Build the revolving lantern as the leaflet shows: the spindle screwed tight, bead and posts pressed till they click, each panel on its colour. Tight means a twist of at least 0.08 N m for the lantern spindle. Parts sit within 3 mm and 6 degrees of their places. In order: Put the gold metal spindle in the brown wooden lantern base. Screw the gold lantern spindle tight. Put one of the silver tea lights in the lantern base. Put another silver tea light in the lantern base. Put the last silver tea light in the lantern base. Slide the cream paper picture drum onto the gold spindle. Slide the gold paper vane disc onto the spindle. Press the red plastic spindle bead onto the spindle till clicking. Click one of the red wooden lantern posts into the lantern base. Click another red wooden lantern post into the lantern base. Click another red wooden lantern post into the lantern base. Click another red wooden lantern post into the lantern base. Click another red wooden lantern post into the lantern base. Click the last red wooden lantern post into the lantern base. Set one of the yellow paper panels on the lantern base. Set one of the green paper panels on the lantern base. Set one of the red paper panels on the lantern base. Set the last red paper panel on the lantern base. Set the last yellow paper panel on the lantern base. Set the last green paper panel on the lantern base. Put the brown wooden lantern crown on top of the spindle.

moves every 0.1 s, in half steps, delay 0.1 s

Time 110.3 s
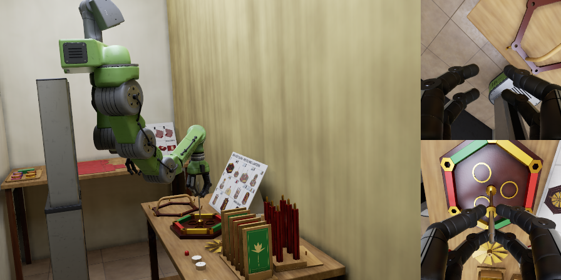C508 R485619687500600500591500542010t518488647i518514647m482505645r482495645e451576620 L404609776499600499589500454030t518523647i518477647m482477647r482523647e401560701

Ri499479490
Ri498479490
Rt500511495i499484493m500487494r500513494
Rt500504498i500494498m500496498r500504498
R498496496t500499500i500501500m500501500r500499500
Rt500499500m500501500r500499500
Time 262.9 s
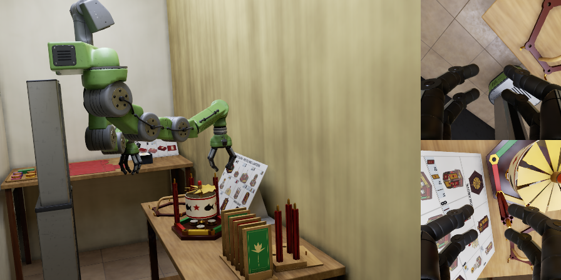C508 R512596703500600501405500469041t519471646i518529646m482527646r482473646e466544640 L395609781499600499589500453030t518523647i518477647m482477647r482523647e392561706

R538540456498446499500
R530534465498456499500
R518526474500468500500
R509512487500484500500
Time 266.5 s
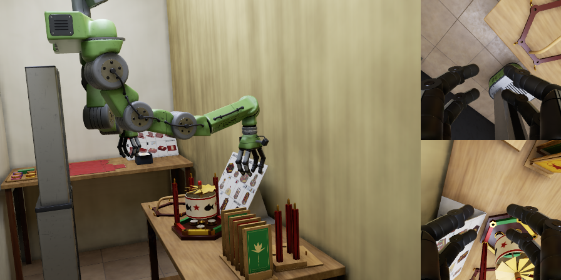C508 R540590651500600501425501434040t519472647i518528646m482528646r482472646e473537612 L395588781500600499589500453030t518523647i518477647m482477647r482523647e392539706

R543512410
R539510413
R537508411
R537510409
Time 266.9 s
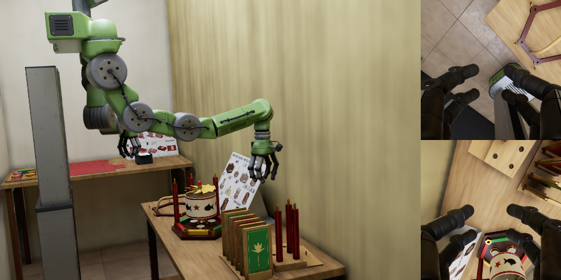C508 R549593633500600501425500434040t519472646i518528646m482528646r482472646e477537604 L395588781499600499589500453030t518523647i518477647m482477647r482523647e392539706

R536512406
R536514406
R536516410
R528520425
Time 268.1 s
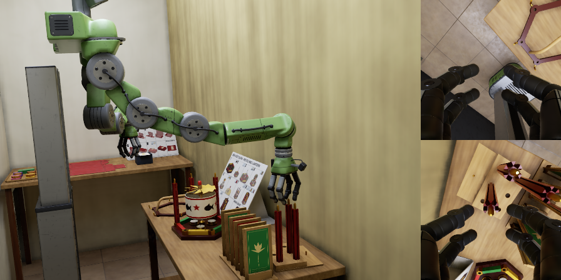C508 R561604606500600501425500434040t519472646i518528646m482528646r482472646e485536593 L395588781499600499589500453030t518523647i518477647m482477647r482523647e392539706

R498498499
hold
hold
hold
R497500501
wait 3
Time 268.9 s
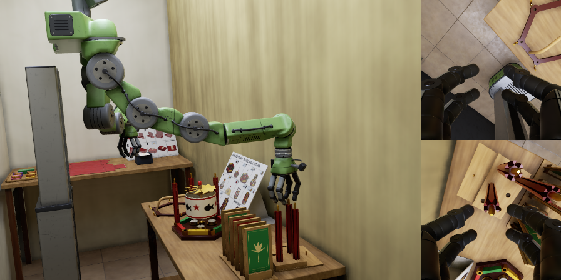C508 R561605606500600501425500434040t519472646i518528646m482528646r482472646e485536593 L395588781499600499589500453030t518523647i518477647m482477647r482523647e392539706

R497510498t500505500i500495500m500495500r500504500
R496522499500502500500
R497524500t500505500i500495500m500495500r500504500
R500516500t500505500i500495500m500495500r500504500
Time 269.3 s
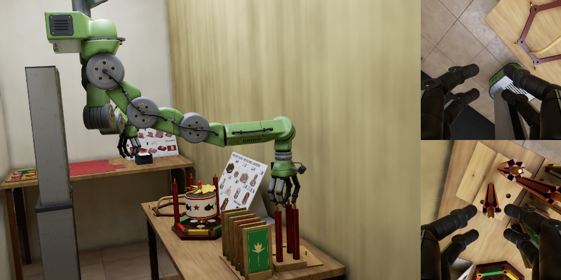C508 R561608606500600501425500434031t519477646i518524646m482523646r482476646e485537593 L395588781499600499589500453030t518523647i518477647m482477647r482523647e392539706

R498510499t500505500i500495500m500495500r500504500
Rt500505500i500495500m500495500r500504500
R497500498t500505500i500495500m500495500r500504500
Rt500505500i500495500m500495500r500504500
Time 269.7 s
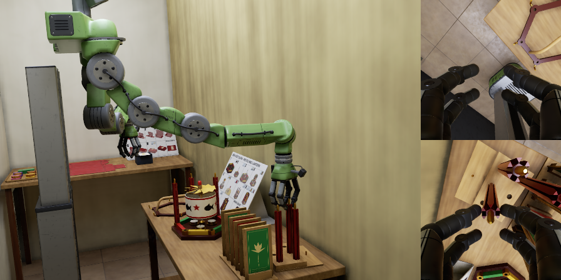C508 R561610606500600500424500434021t519482647i518519647m482518646r482480646e485537593 L395588781499600499589500453030t518523647i518477647m482477647r482523647e392539706

Rt499500500i500500499m500495500r500504500
Ri500500499m500495500r500504500
Rm500495500r500504500
Rm500495500r500504500
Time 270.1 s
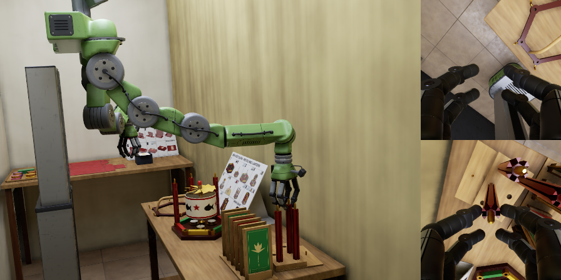C508 R561610606500600501424500434021t518482647i518519646m482512647r482485646e485537593 L395588781499600499589500453030t518523647i518477647m482477647r482523647e392539706

Rm500495500r500504500
Rm500495500r500504500
Rm500495500r500504500
Rr500504500
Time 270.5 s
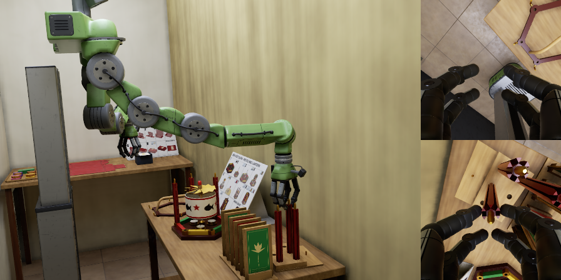C508 R561610606500600501424500434021t518482647i518519646m482506647r482490646e485537593 L395588781499600499589500453030t518523647i518477647m482477647r482523647e392539706

Rr500504500
Rr500504500
Rr500505500
Rt501506498i500492498m500491496r500507497
Rt501512495i500484494m500483491r500515492
Rt500516493i500479491m500477487r500520488
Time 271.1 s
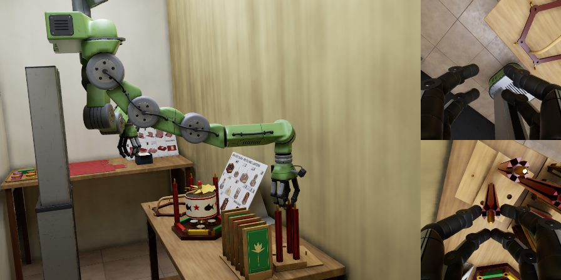C508 R561610606500600501424500434019t518483646i518518646m482505647r482493647e485537593 L395588781499600499589500453030t518523647i518477647m482477647r482523647e392539706

R498488499t500514494
R498478499
R497466498i500480492
R495460497
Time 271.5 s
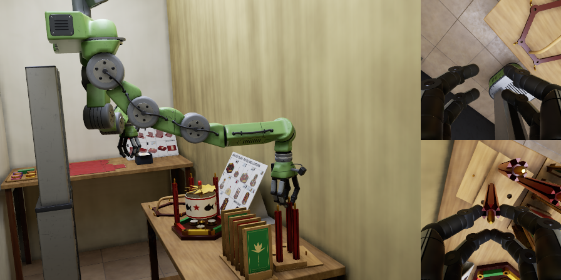C508 R561607607500600501425500434017t519484646i518517646m482504646r482494646e485536593 L395588781499600499589500453030t518523647i518477647m482477647r482523647e392539706

R498458499
R500462497
R498476499
R498490499
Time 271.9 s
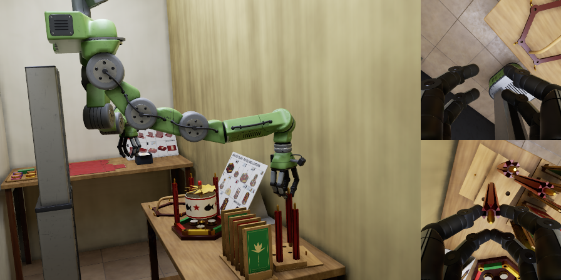C508 R561599606500600501424501434017t519484646i518517646m482504646r482494646e484535593 L395588781499600499589500453030t518523647i518477647m482477647r482523647e392539706

hold
hold
R475500512500492500500
R452498527500484500500
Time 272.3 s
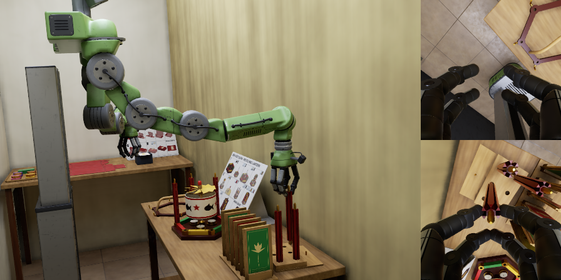C508 R560598607500600501425500434017t519484646i518517646m482504646r482494646e483536593 L395588781499600499589500453030t518523647i518477647m482477647r482523647e392539706

R428498540500476500500
R414498547500470500500
R406498554499466502500
R407496560499466502500
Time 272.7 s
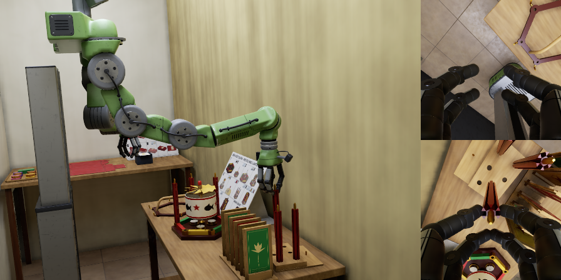C508 R545598616501600500439501421017t519484646i518517646m482504646r482494646e468544596 L395588781499600499589500453030t518523647i518477647m482477647r482523647e392539706

R408496558499466502500
R408498555500464503500
R406498554500464503500i501480492
R405500556502466501500i501480492
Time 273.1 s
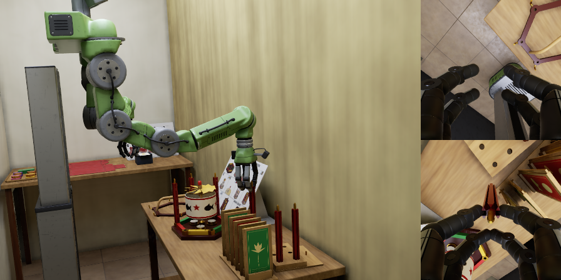C508 R525597628501600500461500408017t519484646i518517646m482504646r482494646e453549598 L395588781499600499589500453030t518523647i518477647m482477647r482523647e392539706

R406502554500466500500i501480492
R405504553500464503500i502480492
R403504552501464503500i502480492
R403504552501466503500i502480492
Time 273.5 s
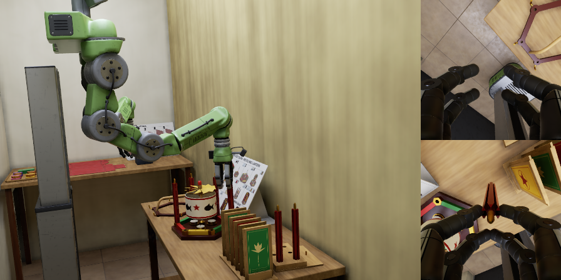C508 R505598640501600500486500401017t519484646i518517646m482504646r482494646e441551597 L395588781499600499589500453030t518523647i518477647m482477647r482523647e392539706

R403500555501466503500i502480492
R403500559502466501500i502480492
R403500559502466501500i502480492
R402500556500466503500i502480492
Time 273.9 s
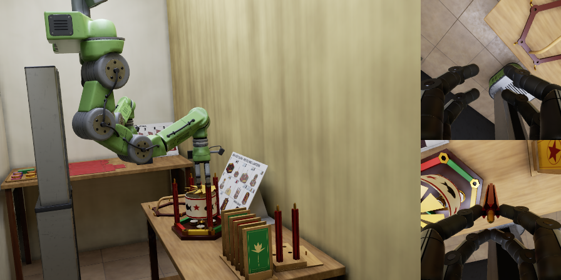C508 R484598652501600500511500401017t519484646i518517646m482504646r482494646e432552596 L395588781499600499589500453030t518523647i518477647m482477647r482523647e392539706

R410500552501468503500i502480492
R424500542502472501500i502480492
R449506528502482501500i502480492
R471510514502490501500i502480492
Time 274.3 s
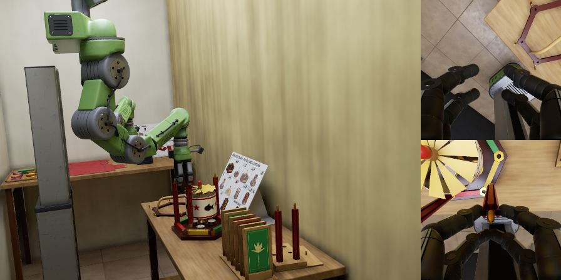C508 R466599663500600500533500406017t519484646i518517646m482504646r482494646e429553597 L395588781499600499589500453030t518523647i518477647m482477647r482523647e392539706

R487508505502494501500i502480492
R494506501i502480492
R497504501i502480492
Ri503480492
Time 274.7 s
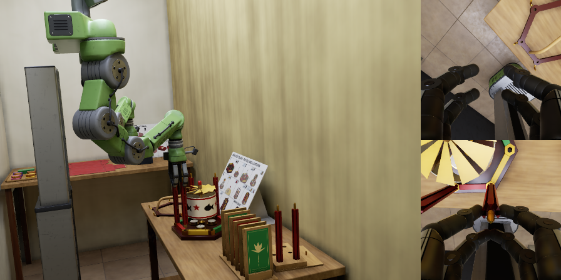C508 R464601664500600500536500407017t519484646i518517646m482504646r482494646e428553597 L395588781499600499589500453030t518523647i518477647m482477647r482523647e392539706

Ri503480491
Ri503480491
Ri503480492
Rt499514495i503480492
R497500498500498500500i503480492
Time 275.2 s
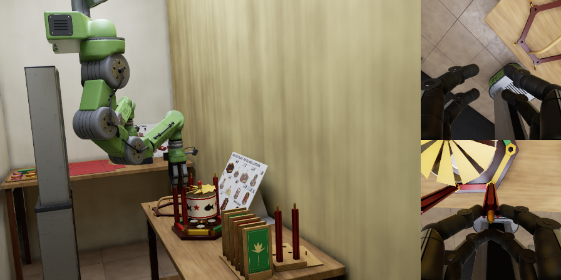C508 R464601664500600500536500407017t518484646i518517646m482504646r482494646e428553598 L395588781499600499589500453030t518523647i518477647m482477647r482523647e392539706

Ri503480491
Ri503480491
R497504498i503480491
R497508498500498500500i503480491
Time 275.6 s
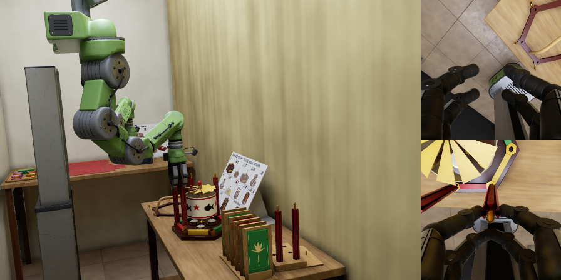C508 R463601664500600500537500407017t518484646i518517646m482504646r482494646e428554597 L395588781499600499589500453030t518523647i518477647m482477647r482523647e392539706

R498508499i503480491
R500508497i503480491
R500508497i503480492
R498508496i503480492
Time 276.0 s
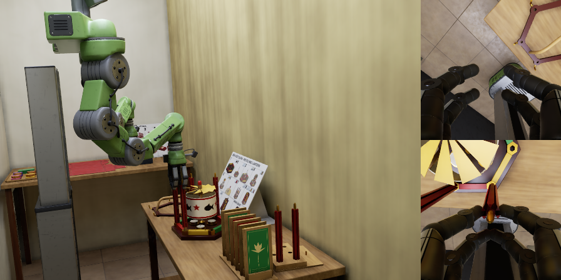C508 R464603665500600500538500407017t518484646i518517646m482504646r482494646e428554597 L395588781499600499589500453030t518523647i518477647m482477647r482523647e392539706

R497512498i503480492
R497516498i503480492
R498522496i503481492
R499526494i503481492
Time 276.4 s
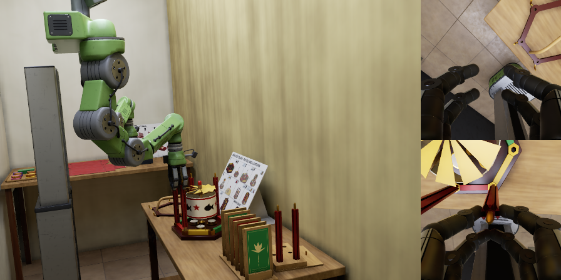C508 R463605665500600500538500407016t517484646i518516645m482504646r482494646e428555597 L395588781500600499589500453030t518523647i518477647m482477647r482523647e392539706

R500522497i503481492
R500518497i503481492
R498516496t501514494i502481492
R501512496i502481492
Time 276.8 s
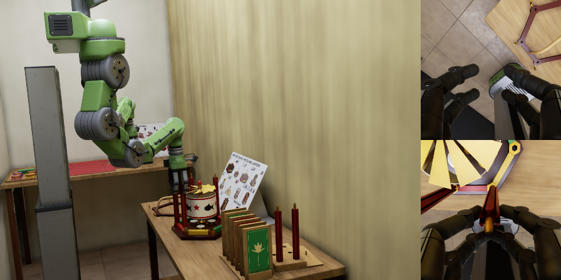C508 R464608665500600500538500407016t518484646i518516645m482504646r482494646e428556597 L395588781499600499589500453030t518523647i518477647m482477647r482523647e392539706

Ri502481493
Ri502481493
R496506495i502481493
Ri502481493
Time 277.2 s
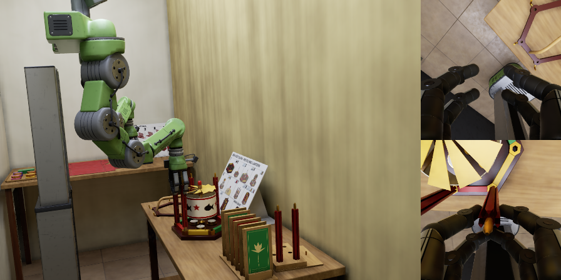C508 R464608665500600501538500407016t518484646i518516645m482504646r482494646e428556597 L395588781499600499589500453030t518523647i518477647m482477647r482523647e392539706

Rt500516493i502479491m500476486r500521488
R499506494t500517493i503479491r500522488
R499502494i503478491
R497492493i503478491
R497488493i503478491
Ri503478490r500522487
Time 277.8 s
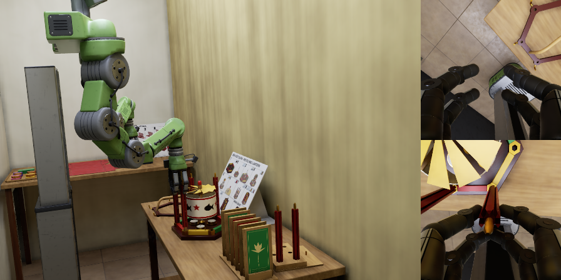C508 R463608665500600500538500407016t518484646i518517646m482504646r482494646e428556597 L395588781499600499589500453030t518523647i518477647m482477647r482523647e392539706

Ri503478490
Ri503478490
Ri503478490
Ri503478490
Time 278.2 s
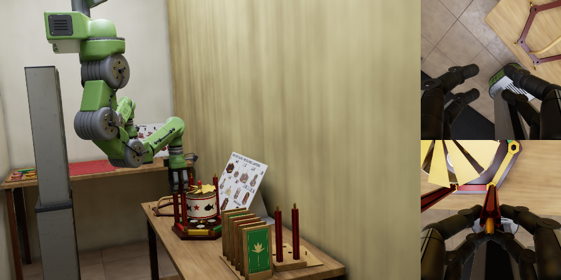C508 R463607665500600500538500407016t518484646i518517646m482504646r482494646e428556597 L395588781499600499589500453030t518523647i518477647m482477647r482523647e392539706

Ri503478490
Ri503478490
R501500496i503478490
Ri503478490
R500498497i503478490
R498498499i503478490
Ri503478490
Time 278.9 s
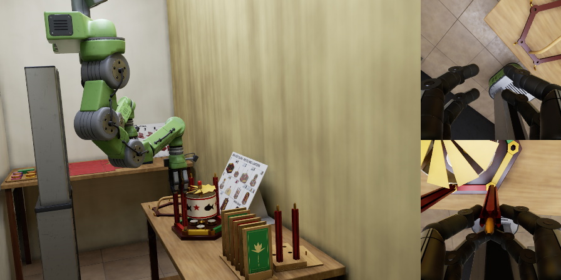C508 R464607664500600500538500407016t518484646i518517646m482504646r482494646e428556597 L395588781499600499589500453030t518523647i518477647m482477647r482523647e392539706

R499498502i503478491
R499498504500502500500i503478491
R498502503i503478490
R497506500i503478490
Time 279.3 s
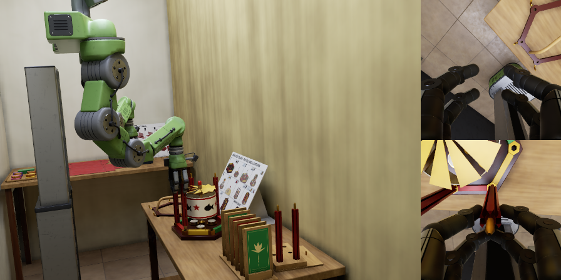C508 R464607665499600500537500407016t518484646i518517646m482504646r482494646e428556598 L395588781499600499589500453030t518523647i518477647m482477647r482523647e392539706

R498508499i503478490
R500508497i503478490
R499510494i504478490
R497512493i504478490
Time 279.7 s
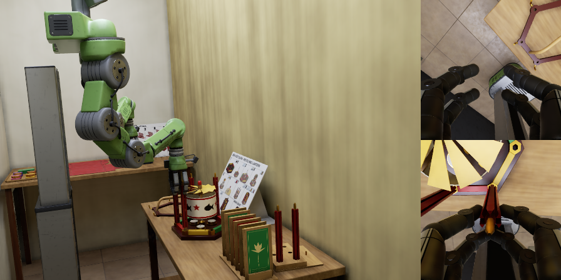C508 R464609665499600500537500407016t518484646i518517646m482504646r482494646e428556598 L395588781499600499589500453030t518523647i518477647m482477647r482523647e392539706

R496512492i504478490
R496512492i504478490
R497514493i504478490
R498514496i504478490
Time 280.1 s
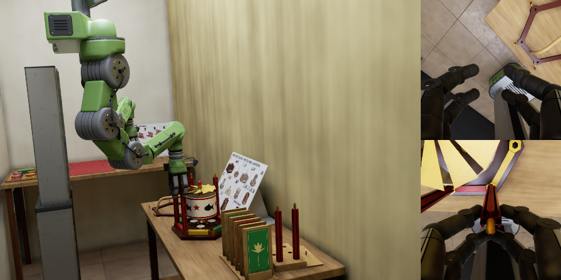C508 R463612665500600500537500407016t518485646i518517646m482504646r482494646e428558597 L395588781499600499589500453030t518523647i518477647m482477647r482523647e392539706

R500514497i504478491
R498516499i504477491
Ri504477491
Ri504477491
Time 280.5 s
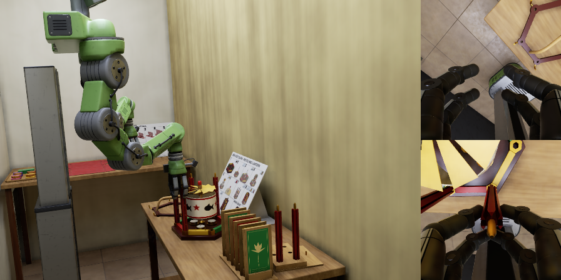C508 R463613665501600501537500407016t518485646i518518645m482504646r482494646e428558597 L395587781500600499589500453030t518523647i518477647m482477647r482523647e392539706

R499512497499500502500i504477491
Ri504477491
Rt500512495i504480493m500479489r500519490
R499508497t500509497i504485495m500484492r500514493
R499506497t500506498i504489497m500487494r500510495
R499502497t500504499i504491498m500490496r500508497
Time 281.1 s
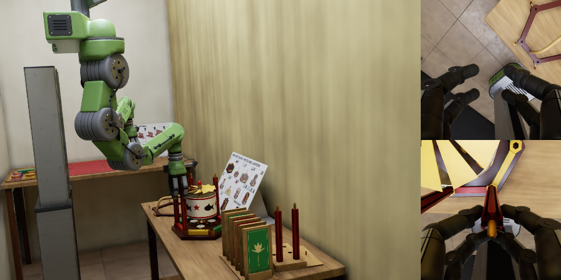C508 R463613665501600501537500407017t518485646i518518646m482504646r482493646e428558597 L395588781500600499589500453030t518523647i518477647m482477647r482523647e392539706

R501496496t500503499i504493498m500492496r500506497
R500492497t500502499i503494499m500493497r500505498
R500490497t500502499i503495499m500494498r500504498
R498488499t500502499i502496499m500495498
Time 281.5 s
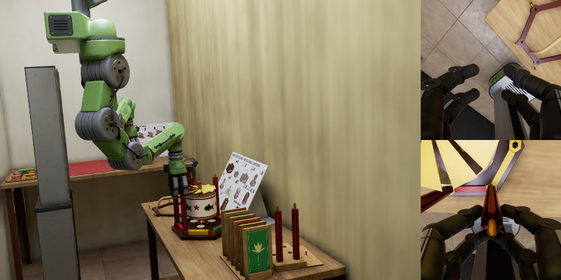C508 R463612665500600500537500407019t518484646i518519646m482504646r482492646e428558597 L395588781499600499589500453030t518523647i518477647m482477647r482523647e392539706

R500488497t500501500i502496499m500496498r500504499
Ri502496499r500503499
Ri502496499
Ri502497499m500497499
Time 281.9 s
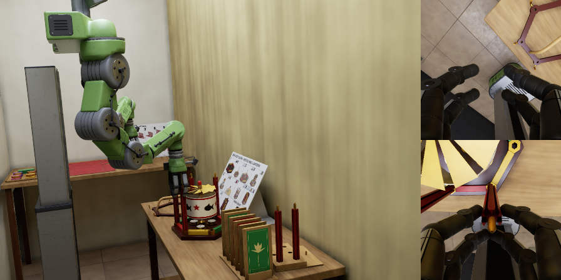C508 R463611665500600500537500407020t518483647i518519647m482504647r482491647e428557597 L395588781499600499589500453030t518523647i518477647m482477647r482523647e392539706

Ri502497499
Rt500501499i501498499m500498499r500502499
Rt500501500i500499500m500499500r500501500
R498496499t500499500i500501500m500500499r500499500
R498476499t500498500i500501500m500501500r500499500
R502456497500502500500t500498500i500502500m500502500r500498500
R513444495500508500500t500497500i500502500m500503500r500497500
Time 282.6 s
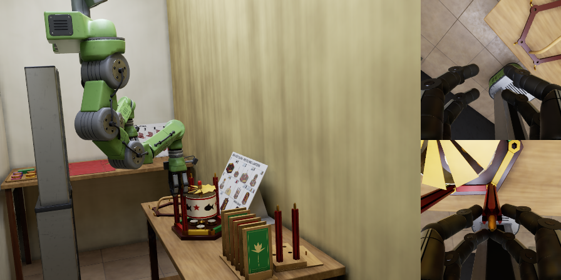C508 R463607665500600500537500407023t518482647i518521647m482506647r482490647e428556597 L395588781499600499589500453030t518523647i518477647m482477647r482523647e392539706

R527440492500516500500t500495500i500506500m500508500r500492500
R547438482499528502500t500490500i500510500m500518500r500484500
R564440467499538502500t500491500i500510500m500520500r500485500
R578456452500540500500t500495500i500505500m500515500
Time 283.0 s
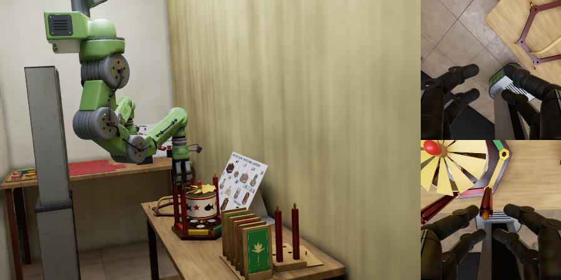C508 R471594662499600500522501402038t518474647i518528647m482517647r482480647e432550599 L395588781500600499589500453030t518523647i518477647m482477647r482523647e392539706

R585474437498538499500t500499500i500500499
R589490428498536499500t500501500i500497500
R589498425498534499500i500497500
R584504422498532499500
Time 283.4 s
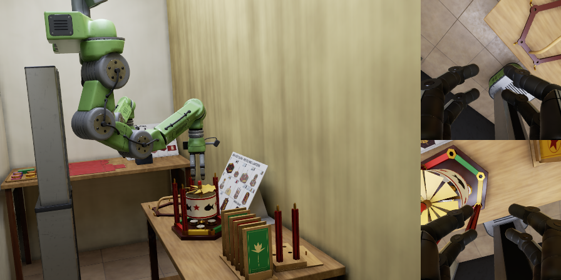C508 R490590649499600501494501400042t518471647i518529647m482528647r482473647e437548598 L395588781499600499589500453030t518523647i518477647m482477647r482523647e392539706

R580506419498532499500
R576508422500530497500
R574508422500530497500
R575506420498530499500
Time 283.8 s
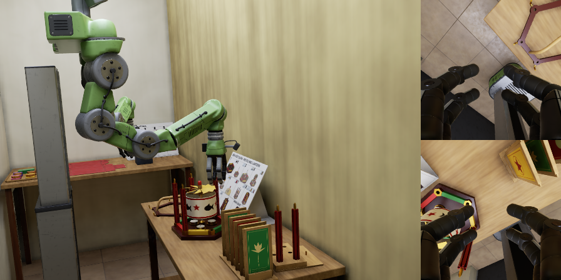C508 R507591633499600501471500404040t518472647i518528647m482528647r482472647e444548595 L395588781499600499589500453030t518523647i518477647m482477647r482523647e392539706

R575506420498530499500
R573512419500528497500
R572518421500528497500
R573518417500528497500
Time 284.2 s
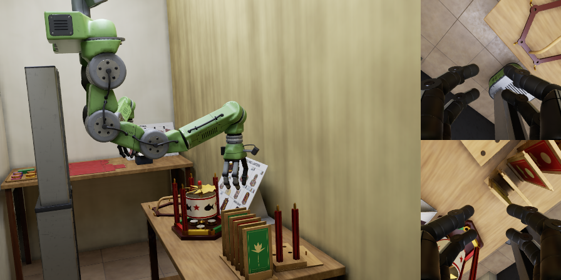C508 R524594617499600501451500413040t518472647i518528647m482528647r482472647e454548592 L395588781500600499589500453030t518523647i518477647m482477647r482523647e392539706

R572516414498528499500
R575512413498528499500
R575510420500528497500
R563514434500524497500
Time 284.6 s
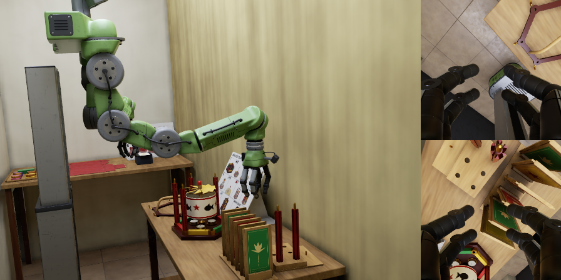C508 R540597599499600500433499425040t518472647i518528647m482528647r482472647e467545588 L395588781500600499589500453030t518523647i518477647m482477647r482523647e392539706

R545520449500518497500
R523526470499510497500
R506530487
R499522497
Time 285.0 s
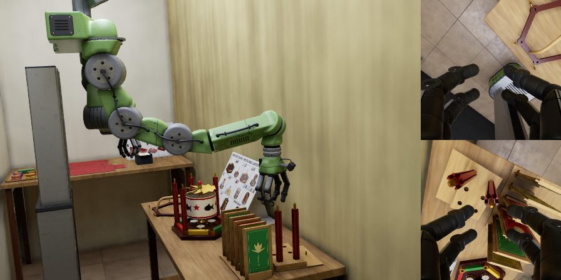C508 R548602590499600501425499434040t518472647i518528647m482528647r482472647e472545585 L395587781499600499589500453030t518523647i518477647m482477647r482523647e392539706

R497510501
R499504502
hold
hold
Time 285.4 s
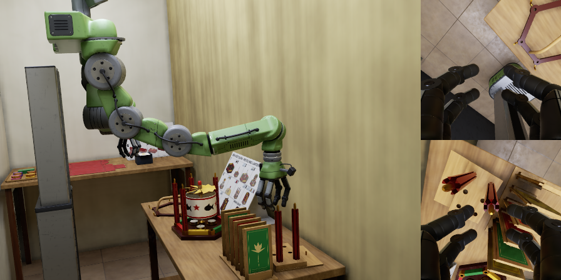C508 R549604590500600500425500433040t518472647i518528647m482528647r482472647e472546585 L395588781499600499589500453030t518523647i518477647m482477647r482523647e392539706

hold
R497510498500502500500t500503500i500497500m500497500r500504500
R496522499t500506500i500495500m500494500r500506500
R497524498500502500500i500495500
